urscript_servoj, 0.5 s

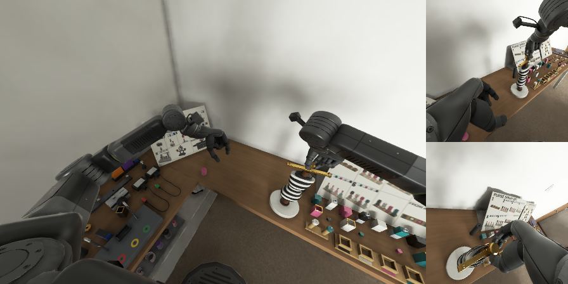R joints 82 40 -79 104 51 -114 112, 494 -245 1085, 1 0 -100, 51 -86 0, 20, tips 13 27 124, 23 63 125, 5 60 125, -10 43 56, -22 42 51. L joints 54 45 -46 110 84 -67 31, 433 84 1106, -28 -47 -84, -86 52 0, 23, tips 15 -21 125, 15 -73 126, 6 -43 74, -10 -40 66, -21 -39 60. Torso joints 396. Base. Head 15 42. Camera 71 23 1495, 72 19 -66, 26 -97 0
servoj([1.4240, 0.7060, -1.3703, 1.8125, 0.8835, -1.9966, 1.9534]) # right
rq_move(202) # right
set_thumb([0.013, 0.027, 0.124]) # right
set_index([0.023, 0.063, 0.125]) # right
set_middle([0.005, 0.060, 0.125]) # right
set_ring([-0.010, 0.043, 0.056]) # right
set_little([-0.022, 0.042, 0.051]) # right
servoj([0.9506, 0.7881, -0.7964, 1.9167, 1.4675, -1.1701, 0.5481]) # left
rq_move(195) # left
set_thumb([0.015, -0.021, 0.125]) # left
set_index([0.015, -0.073, 0.126]) # left
set_middle([0.006, -0.043, 0.074]) # left
set_ring([-0.010, -0.040, 0.066]) # left
set_little([-0.021, -0.039, 0.060]) # left
set_torso([0.396])
set_base([0.000, 0.000, 0.0000])
set_head([0.2640, 0.7244])

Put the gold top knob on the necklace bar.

servoj([1.4360, 0.9328, -1.3950, 1.9773, 0.9000, -1.5110, 1.3322]) # right
rq_move(166) # right
set_thumb([0.014, 0.021, 0.124]) # right
set_index([0.023, 0.070, 0.125]) # right
set_middle([0.005, 0.070, 0.125]) # right
set_ring([-0.010, 0.042, 0.059]) # right
set_little([-0.022, 0.041, 0.053]) # right
servoj([0.9534, 0.7895, -0.7946, 1.9223, 1.4685, -1.1726, 0.5531]) # left
set_thumb([0.015, -0.020, 0.125]) # left
set_index([0.015, -0.072, 0.126]) # left
set_torso([0.394])
set_base([0.000, 0.000, 0.0001])
set_head([0.2662, 0.7244])
